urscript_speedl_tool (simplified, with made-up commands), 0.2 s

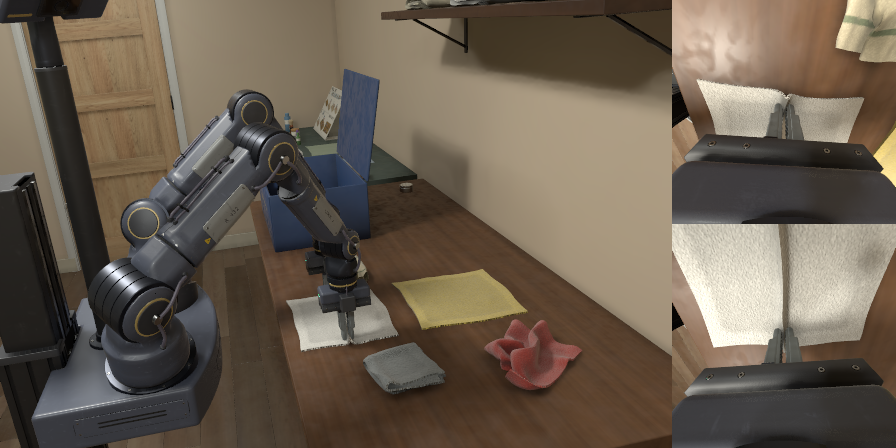R -29 693 1205, 1 100 0, 98 -1 21, 5. L -69 693 1412, 0 100 0, 98 0 21, 4. Base. Camera 711, -3 33 94, 100 8 0

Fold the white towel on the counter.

right: speedl(in_tool([0.002, 0.000, -0.070, 0.00, 0.00, 0.00]), a=5)
right: rq_move(251)
left: speedl(in_tool([0.002, -0.005, -0.073, 0.00, 0.00, 0.00]), a=5)
left: rq_move(251)
set_base([0.000, 0.000, 0.00])
